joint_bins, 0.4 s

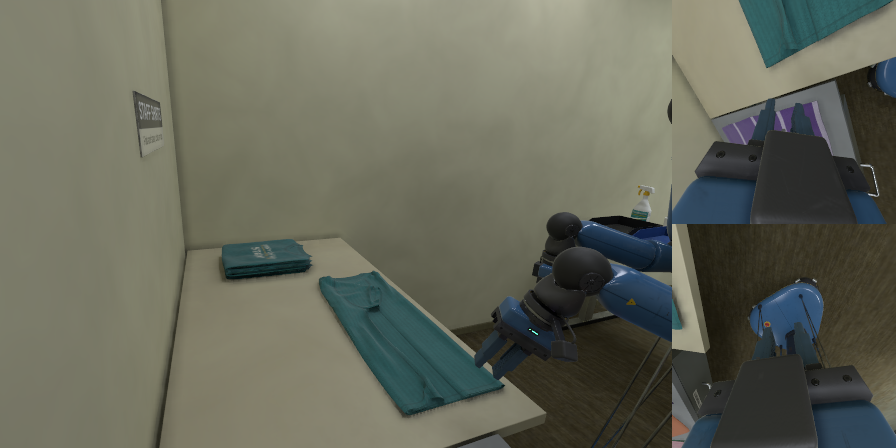R joints -24 -17 125 0 -108 43, 303 -117 121, 0 0 -100, -32 -95 0, 30. L joints 17 -16 129 5 -86 -95, 415 297 170, 45 5 -89, -87 -19 -45, 26. Torso joints 756. Base. Camera 416 899 571, 45 -85 -27, -88 -47 3

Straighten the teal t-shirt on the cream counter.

103 154 106 129 123 128 84 110 147 113 109 118 192 70 128 128 128 128
